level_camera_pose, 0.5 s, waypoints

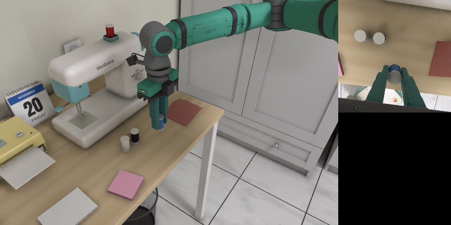R -27 550 645, 0 100 0, 60 0 80, 27. Camera 634, 0 62 78, 100 -1 0
R493637411500600500560500580027

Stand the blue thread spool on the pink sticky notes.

R475638375500600500560500580015
